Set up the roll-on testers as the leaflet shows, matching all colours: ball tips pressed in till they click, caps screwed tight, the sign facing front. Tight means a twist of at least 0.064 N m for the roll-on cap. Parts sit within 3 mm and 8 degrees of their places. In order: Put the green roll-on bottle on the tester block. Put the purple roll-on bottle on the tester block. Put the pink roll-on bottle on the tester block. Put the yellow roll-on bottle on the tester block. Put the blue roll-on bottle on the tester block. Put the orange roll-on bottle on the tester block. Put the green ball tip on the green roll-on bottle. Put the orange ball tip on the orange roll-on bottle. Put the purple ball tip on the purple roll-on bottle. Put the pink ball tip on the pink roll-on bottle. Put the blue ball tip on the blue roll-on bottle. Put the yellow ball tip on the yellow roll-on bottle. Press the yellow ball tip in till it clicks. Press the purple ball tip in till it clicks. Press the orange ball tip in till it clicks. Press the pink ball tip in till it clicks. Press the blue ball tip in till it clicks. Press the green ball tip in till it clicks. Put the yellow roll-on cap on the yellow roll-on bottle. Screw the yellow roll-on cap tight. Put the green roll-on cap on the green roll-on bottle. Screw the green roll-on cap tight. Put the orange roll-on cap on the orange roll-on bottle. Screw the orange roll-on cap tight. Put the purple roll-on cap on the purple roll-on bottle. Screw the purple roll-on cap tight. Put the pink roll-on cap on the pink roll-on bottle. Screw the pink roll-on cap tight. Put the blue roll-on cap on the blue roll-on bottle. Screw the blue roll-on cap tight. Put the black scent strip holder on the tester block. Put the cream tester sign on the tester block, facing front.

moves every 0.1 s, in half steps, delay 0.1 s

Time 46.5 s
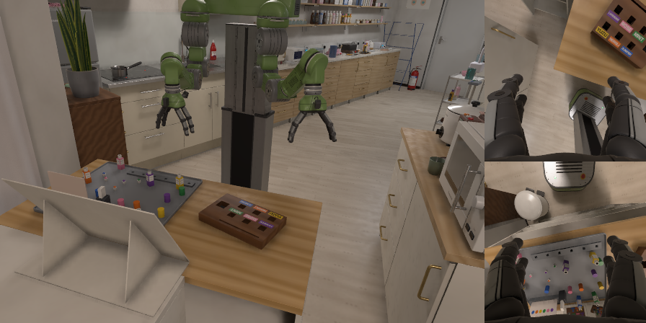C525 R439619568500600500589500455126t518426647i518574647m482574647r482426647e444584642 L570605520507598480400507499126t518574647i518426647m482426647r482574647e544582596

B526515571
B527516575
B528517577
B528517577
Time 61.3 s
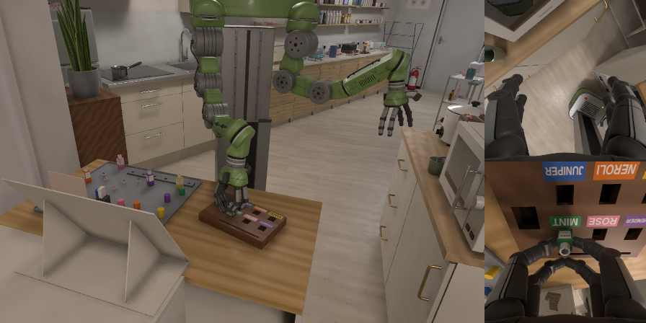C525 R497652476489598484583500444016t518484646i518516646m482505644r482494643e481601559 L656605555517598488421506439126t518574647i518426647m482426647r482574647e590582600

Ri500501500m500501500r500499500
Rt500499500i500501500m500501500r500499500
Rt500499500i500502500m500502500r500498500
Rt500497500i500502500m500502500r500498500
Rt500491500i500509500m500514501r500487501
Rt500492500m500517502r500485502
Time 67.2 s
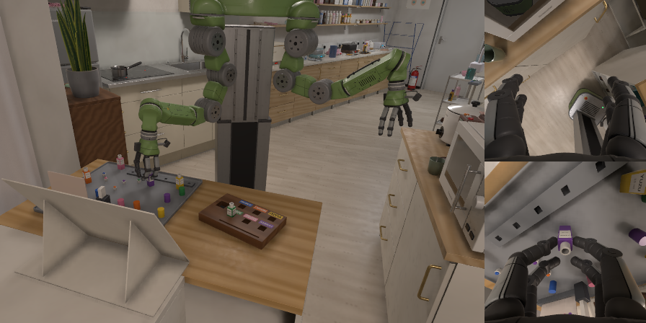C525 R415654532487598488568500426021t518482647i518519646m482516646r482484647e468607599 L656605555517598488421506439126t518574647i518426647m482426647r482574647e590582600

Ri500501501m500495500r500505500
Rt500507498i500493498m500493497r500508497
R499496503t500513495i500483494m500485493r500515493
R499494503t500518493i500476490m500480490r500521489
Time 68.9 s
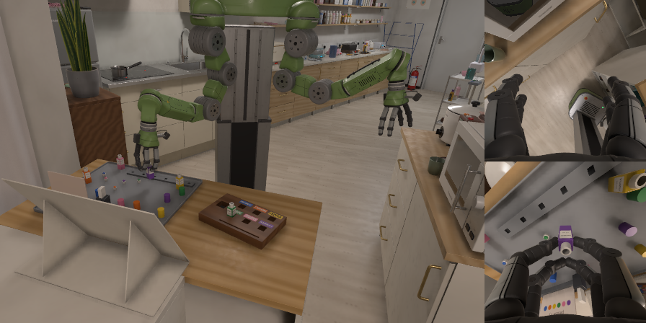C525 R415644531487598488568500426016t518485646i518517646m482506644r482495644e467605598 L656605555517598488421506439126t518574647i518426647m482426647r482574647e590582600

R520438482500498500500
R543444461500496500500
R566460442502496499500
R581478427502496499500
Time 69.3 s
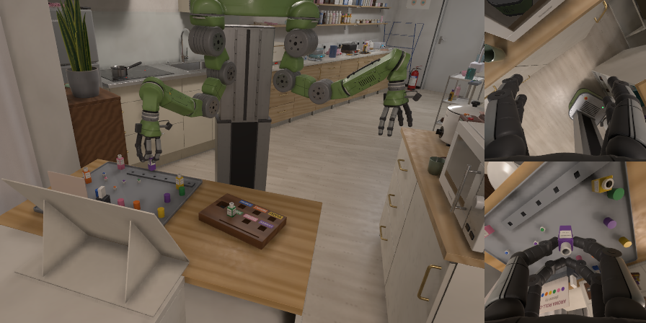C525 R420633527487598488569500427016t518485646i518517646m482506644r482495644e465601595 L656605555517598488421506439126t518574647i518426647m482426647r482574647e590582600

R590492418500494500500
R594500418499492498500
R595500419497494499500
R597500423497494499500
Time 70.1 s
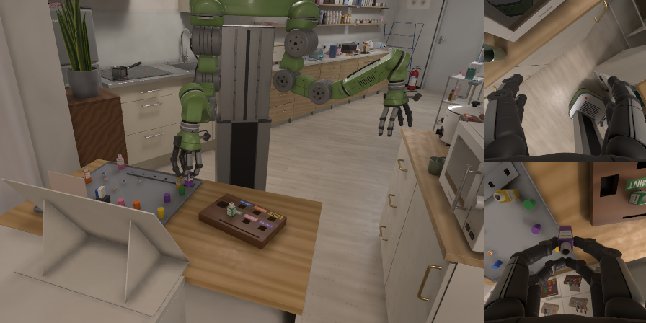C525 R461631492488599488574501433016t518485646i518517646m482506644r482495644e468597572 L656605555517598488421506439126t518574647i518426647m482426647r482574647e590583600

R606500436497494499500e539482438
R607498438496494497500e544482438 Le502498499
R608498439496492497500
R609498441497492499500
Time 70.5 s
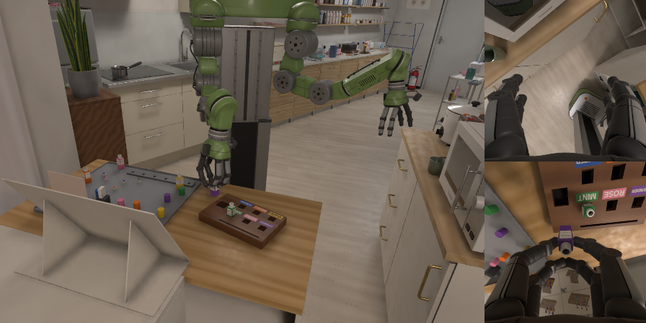C525 R485631478488598487577501437016t518485646i518517646m482506644r482495644e477594558 L656605555517598488421506439126t518574647i518426647m482426647r482574647e591583600

R610500443497492499500
R608508447498492496500
R599518451498492496500
R572540466496494497500
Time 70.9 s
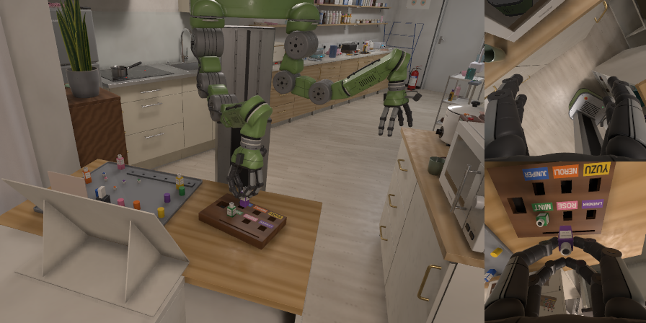C525 R510632465488598487581502441016t518485646i518517646m482506644r482495644e490587544 L656605555517598488421506439126t518574647i518426647m482426647r482574647e590583600

R541558480
R516552491
R501534497
R496518500
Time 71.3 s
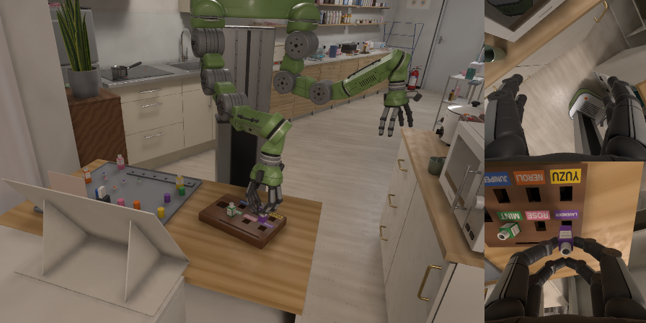C525 R522642460489598486582501443016t518485646i518517646m482506644r482495644e496584539 L656605555517598488421506439126t518574647i518426647m482426647r482574647e590583600

hold
hold
hold
hold
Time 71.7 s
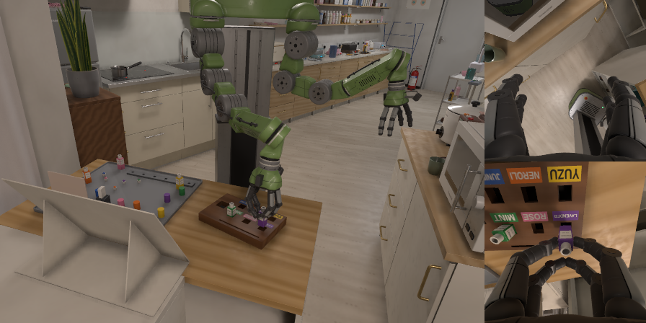C525 R521644459490598485582500443016t518485646i518517646m482506644r482495644e496585539 L656605555517598488421506439126t518574647i518426647m482426647r482574647e590583600

hold
R495498503
L496498502
hold
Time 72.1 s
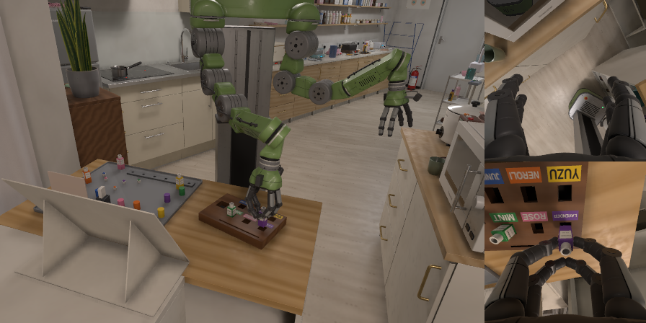C525 R521644459490598485582500443016t518485646i518517646m482506644r482495644e495586540 L656605555517598488421506439126t518574647i518426647m482426647r482574647e590583600

R496498502
hold
hold
R499504503500498500500e500486500
R501512502498498501500e500490500
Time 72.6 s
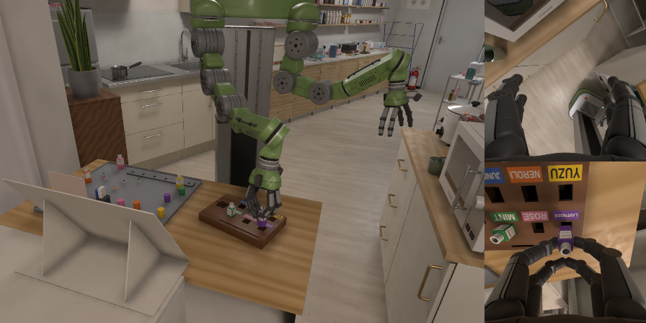C525 R521644459490598485583500444016t518485646i518517646m482506644r482495644e495586540 L656605555517598488421506439126t518574647i518426647m482426647r482574647e590583600

R501516502
R499520503
R498518501
R496520502
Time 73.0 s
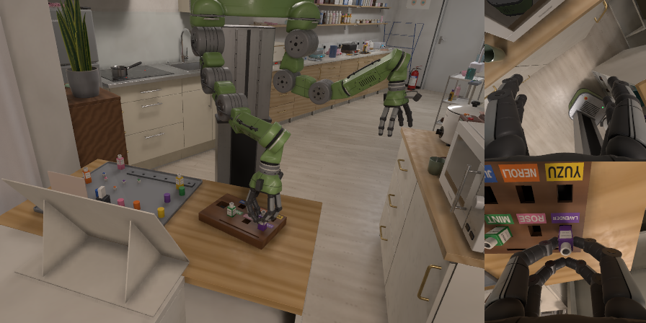C525 R522649459489598484583500444016t518485646i518517646m482506644r482495644e496585540 L656605555517598488421506439126t518574647i518426647m482426647r482574647e590582600

R496516502
R497512504
R497508504
hold
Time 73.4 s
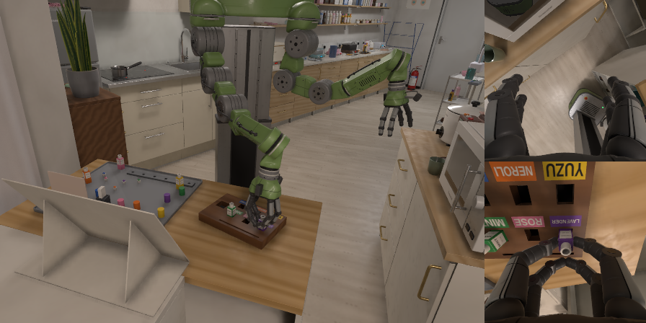C525 R521652459489598484583500444016t518485646i518517646m482506644r482495644e496586540 L656605555517598488421506439126t518574647i518426647m482426647r482574647e590582600

hold
Rt500512495i500482493m500488494r500512494
Rt500504498i500494498m500496498r500504498
Rt500499500i500501500m500501500r500499500
Rt500499500i500501500m500501500r500499500
Rt500498500i500502500m500502500r500499500
Rt500498500i500502500m500502500r500498500
Rt500495500i500505500m500508501r500492501
Rt500492500i500509500m500515502r500484502
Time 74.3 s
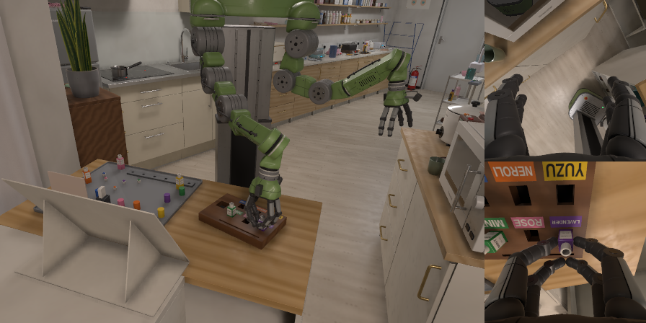C525 R521653459489598484583500444022t518482647i518520646m482508644r482492644e496586540 L656605555517598488421506439126t518574647i518426647m482426647r482574647e590582600

Ri500507500m500515502r500485502
Ri500503500r500489501
Ri500499500m500506501
hold
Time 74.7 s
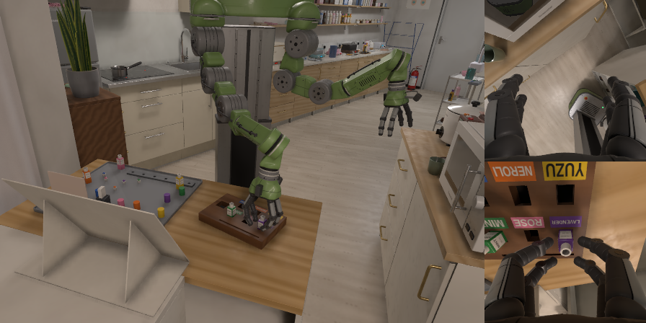C525 R521653459489598484583500444037t518474647i518528646m482523646r482477646e496586540 L656605555517598488421506439126t518574647i518426647m482426647r482574647e590582600

R498496501
R498484501r500499500
R496470502
R496446502
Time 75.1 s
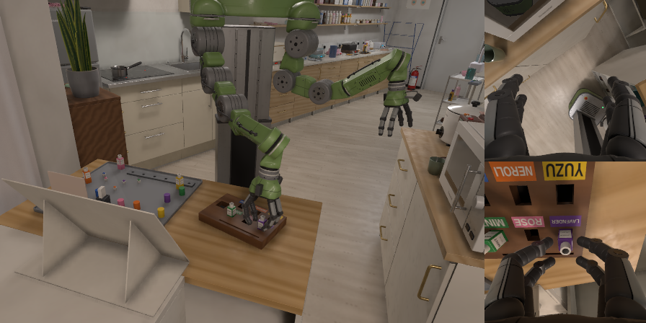C525 R522651459489598484583500444036t518474647i518526646m482526647r482475646e496586540 L656605555517598488421506439126t518574647i518426647m482426647r482574647e590582600

R493424504
R474416512
R449426523
R415454537
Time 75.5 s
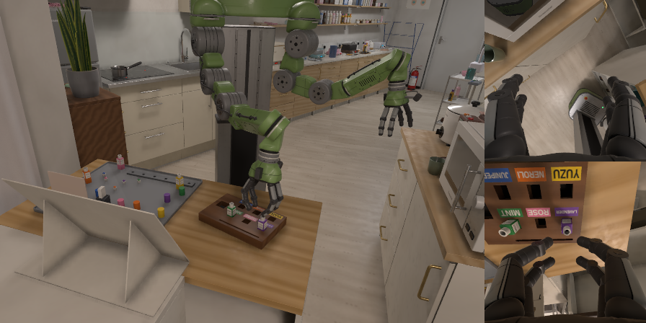C525 R520637460490598483583499444035t518474647i518526646m482526647r482474646e494584541 L656605555517598488421506439126t518574647i518426647m482426647r482574647e590582600

R387484547502498499500
R375500551
R375502554
R376502557504500503500
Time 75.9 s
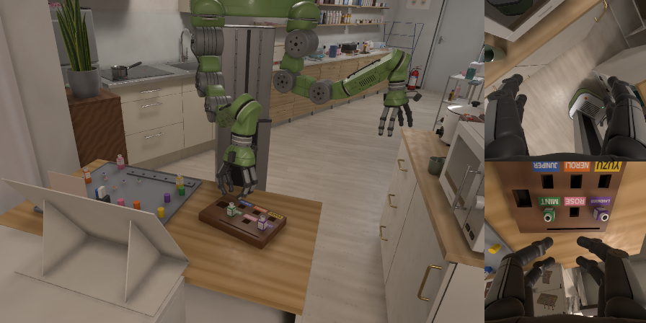C525 R498631469491598483584498445035t518474647i518526646m482526647r482474646e482591551 L656605555517598488421506439126t518574647i518426647m482426647r482574647e590582600

R380502560
R381500562
R380502564503500501500
R382502568
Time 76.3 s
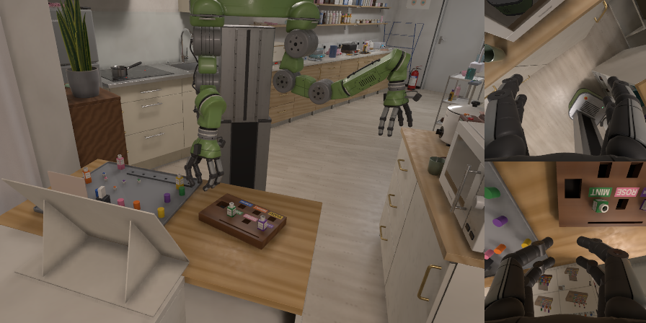C525 R472631482491598483584499446035t518474647i518526646m482526647r482474646e471597564 L656605555517598488421506439126t518574647i518426647m482426647r482574647e590582600

R383502570
R386502571
R387500572
R389500576501498502500
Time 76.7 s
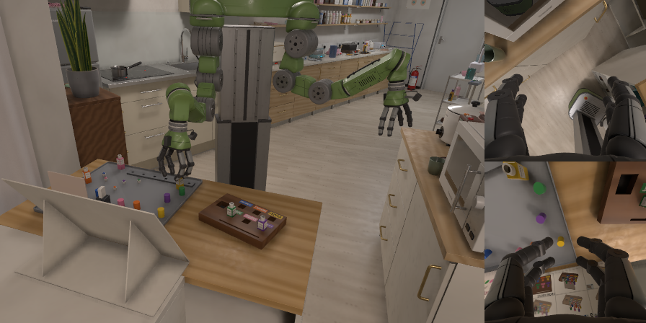C525 R447631496491598484584498446035t518474647i518526646m482526647r482474646e464599577 L656605555517598488421506439126t518574647i518426647m482426647r482574647e590582600

R391502579
R392502583
R394502586504500503500
R398500589
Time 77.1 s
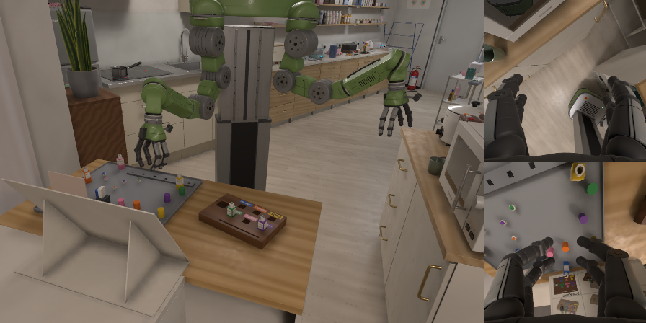C525 R424631513492598483585498447035t518474647i518526646m482526647r482474646e461600586 L656605555517598488421506439126t518574647i518426647m482426647r482574647e590582600

R402502592503500501500e493490520
R404502595e491488516
R407502598e490488515 Le500502500
R409502601
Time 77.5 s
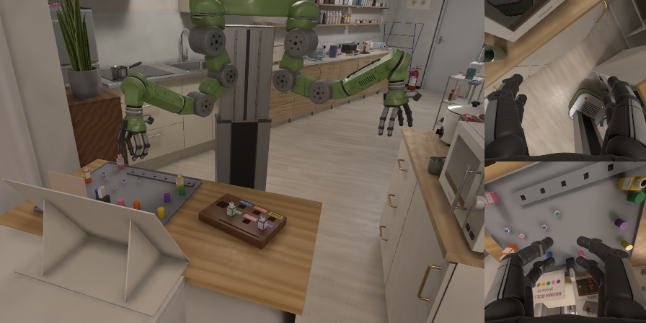C525 R403631532492598484585498447035t518474647i518526646m482526647r482474646e460598591 L656605555517598488421506439126t518574647i518426647m482426647r482574647e590582600

R412502602501498502500
R415508603
R420520595
R440544573
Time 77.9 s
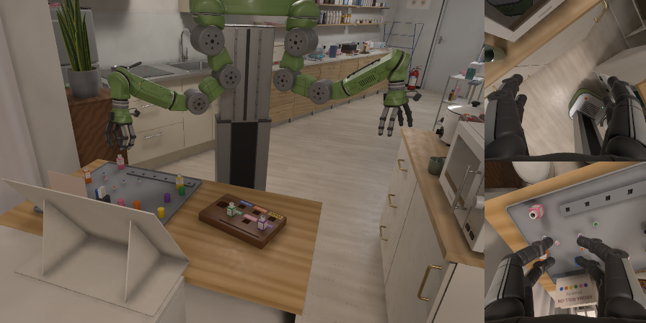C525 R384632553492598484586498448035t518474647i518526646m482526647r482474646e455596593 L656605555517598488421506439126t518574647i518426647m482426647r482574647e591582600

R462562548503500501500
R481556524
R493538508
R501518502
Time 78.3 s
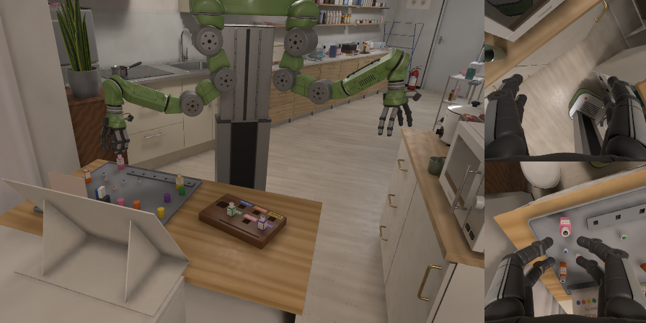C525 R375643564492599484586498448035t518474647i518526646m482526647r482474646e451599595 L656605555517598488421506439126t518574647i518426647m482426647r482574647e591582600

hold
R501500502501500502500
R499500503
R499502503
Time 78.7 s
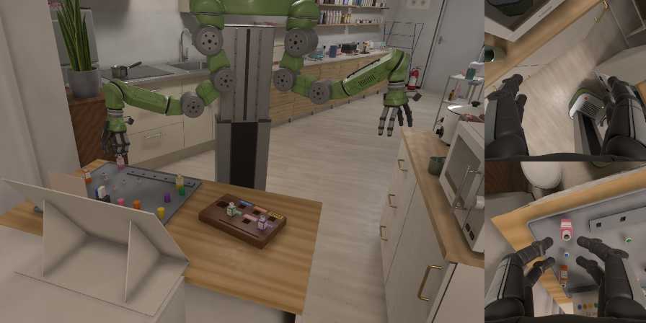C525 R375645564492599485586499448035t518474647i518526646m482526647r482474646e452600595 L656605555517598488421506439126t518574647i518426647m482426647r482574647e591582600

R503510501
R505518502
R505526502501502502500
R501532502
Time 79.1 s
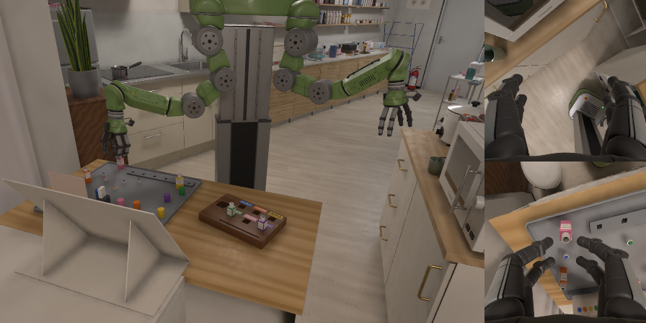C525 R375647564491599485586500448035t518474647i518526646m482526647r482474646e453601595 L656605555517598488421506439126t518574647i518426647m482426647r482574647e591582600

R501530502
R501522502
R498510501
hold
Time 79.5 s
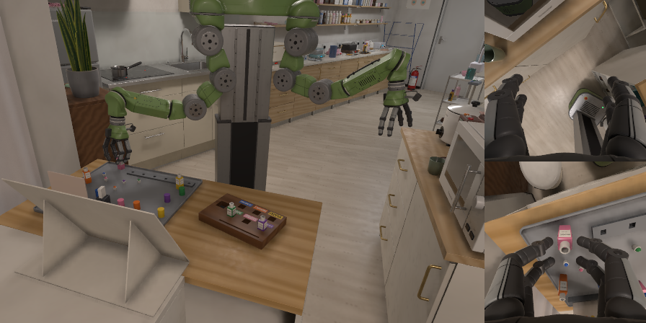C525 R376654564491599486585501448035t518474647i518526646m482526647r482474646e454603595 L656605555517598488421506439126t518574647i518426647m482426647r482574647e591582600

hold
R501500502
Rt500503500i500498500m500497500r500502500
Rt500505500i500496500m500495500r500504500
Rt500505500i500496500m500495500r500504500
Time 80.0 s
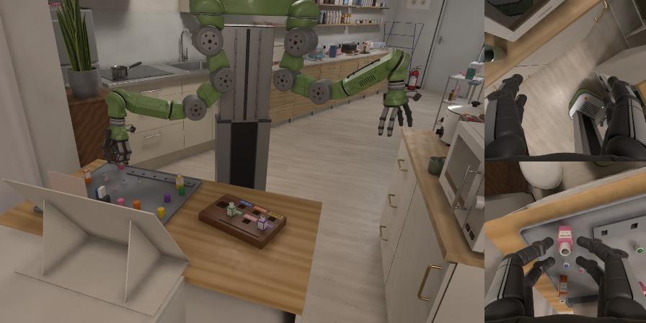C525 R375654564490599486585501448033t518476647i518525646m482525647r482475646e454603595 L656605555517598488421506439126t518574647i518426647m482426647r482574647e591582600

Rt500505500i500496500m500495500r500504500
Rt500505500i500496500m500495500r500504500
Rt500505500i500496500m500495500r500504500
Rt500505500i500496500m500495500r500504500
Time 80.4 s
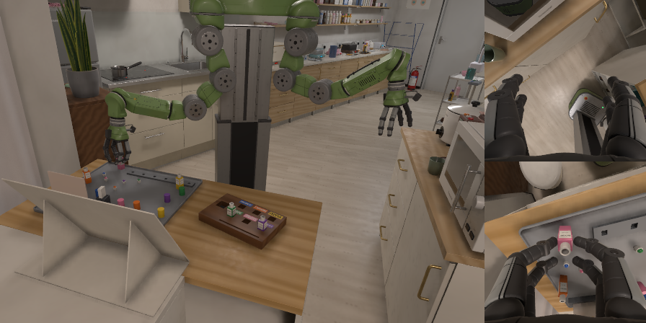C525 R375654564490599486585501448022t518482647i518520646m482518647r482480646e454603595 L656605555517598488421506439126t518574647i518426647m482426647r482574647e591582600

Rt500502500i500496500m500495500r500504500
Rt500499500i500501500m500495500r500504500
Rm500495500r500504501
Ri500501500m500496500r500504501
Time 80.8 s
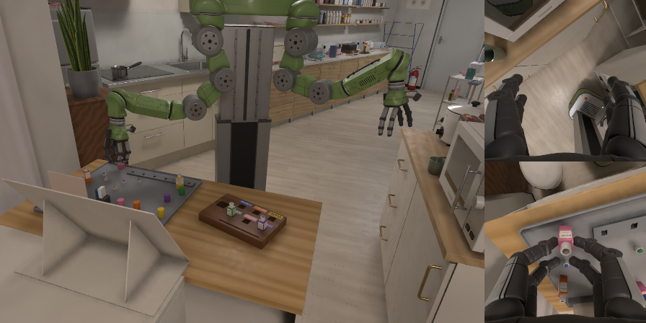C525 R375654564490599486585501448020t518483647i518520647m482513647r482484646e454603595 L656605555517598488421506439126t518574647i518426647m482426647r482574647e591582600

Rr500505500
Rt500504499i500495499m500495498r500505498
R499496503t500511496i500485495m500487494r500512494
R499492503t500501500i500499500m500501500r500501500
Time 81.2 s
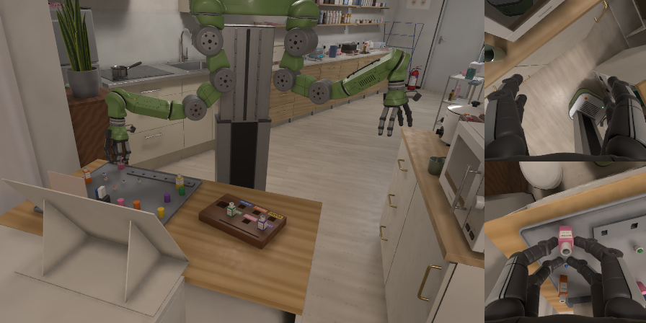C525 R375654564491599486585501448019t518484647i518519647m482508646r482490646e454603595 L656605555517598488421506439126t518574647i518426647m482426647r482574647e591582600

R501488502t500505498i500492497m500495498r500506498
R501484502t500511495i500483493m500487494r500514494
R500474500t500516493i500476490m500480490r500520490
R502466499i500478490
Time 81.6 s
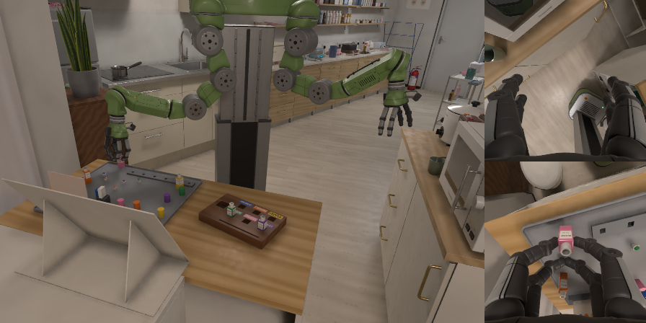C525 R375651564490599486585501447017t518485646i518518646m482505645r482494645e454603595 L656605555517598488421506439126t518574647i518426647m482426647r482574647e591582600

R502470499499498498500
R500480500
R499490503500500500500t500516493i500478491
hold
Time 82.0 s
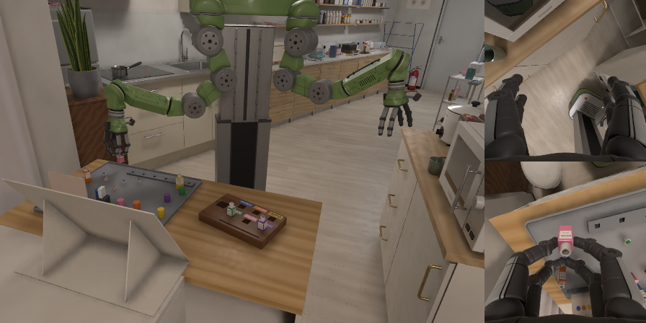C525 R376646564491598485586500448016t518485646i518517646m482504645r482494645e453601595 L656605555517598488421506439126t518574647i518426647m482426647r482574647e591582600

hold
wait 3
R503500501
hold
hold
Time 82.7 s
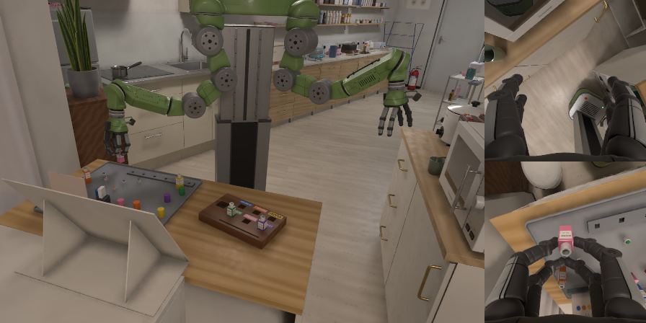C525 R376646564491599486585500448016t518485646i518517646m482504645r482494645e453601595 L656605555517598488421506439126t518574647i518426647m482426647r482574647e591582600

hold
R501488502
R502472499
R509450491500496500500
R520434478500492500500
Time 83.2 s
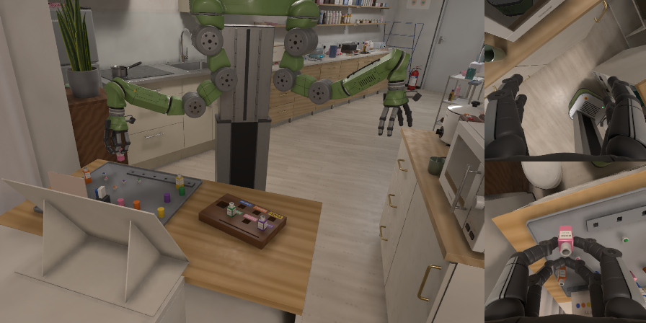C525 R376643564491598485585500448016t518485646i518517646m482504645r482494645e453600595 L656605555517598488421506439126t518574647i518426647m482426647r482574647e591582600

R541442450502484499500
R562462426504476498500
R574482410504470498500
R580494405504468498500
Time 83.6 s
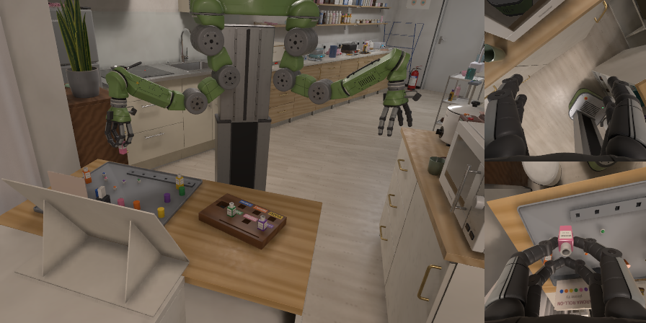C525 R385631553492599486591501458016t518485646i518517646m482504645r482494645e455596593 L656605555517598488421506439126t518574647i518426647m482426647r482574647e590582600

R583500405501468497500
R584500407501468497500
R588500410501468497500
R591500412499468498500
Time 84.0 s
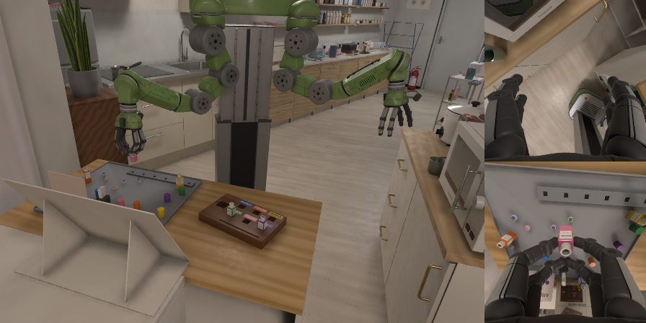C525 R403631532496599487598502481016t518485646i518517646m482504645r482494645e458595590 L656605555517598488421506439126t518574647i518426647m482426647r482574647e590582600

R596500417498468496500
R598500420498470496500
R601500425499470498500
R604500428499470498500
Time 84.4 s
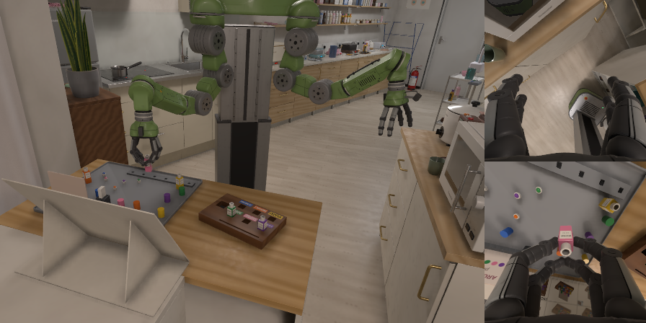C525 R424631514500599487600501504016t518485646i518517646m482504645r482494645e460595584 L656605555517598488421506439126t518574647i518426647m482426647r482574647e590582600

R606500431498470496500
R607498433498470496500
R609498437498470496500
R610500439498470496500
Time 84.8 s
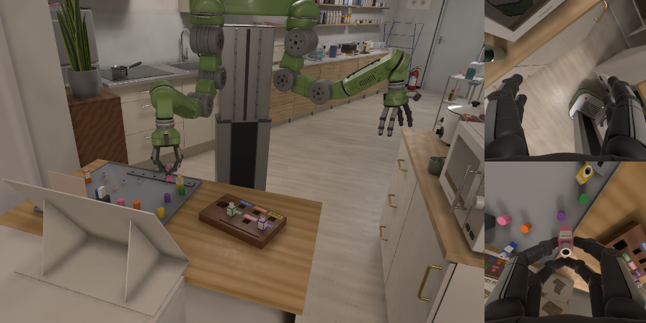C525 R447631498503599488596500527016t518485646i518517646m482504645r482494645e462595576 L656605555517598488421506439126t518574647i518426647m482426647r482574647e590582600

R612500442498468496500
R615498443496466497500
R615498447495466496500
R615498452495466496500
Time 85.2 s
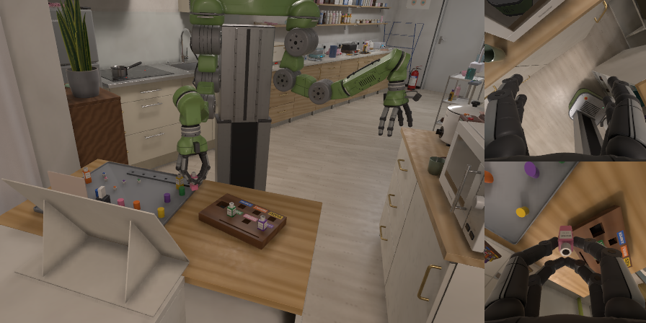C525 R472631485507599489587499549016t518485646i518517646m482504645r482494645e468593565 L656605555517598488421506439126t518574647i518426647m482426647r482574647e590582600

R615498456495464496500
R615498461495462496500
R612506463494464497500
R605516466494466497500
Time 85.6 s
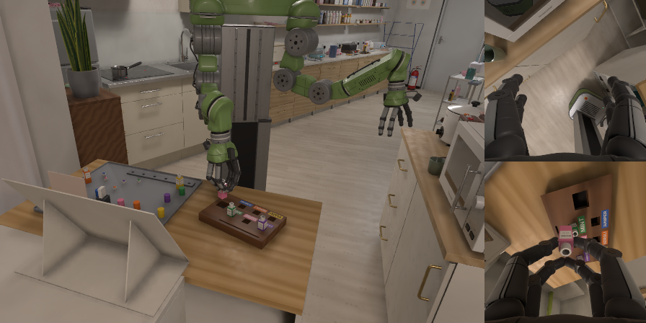C525 R497631475512599490571498570016t518485646i518517646m482504645r482494645e476590554 L656605555517598488421506439126t518574647i518426647m482426647r482574647e590582600

R578540476495476496500
R547558486496486497500
R518552495496492497500
R502536499
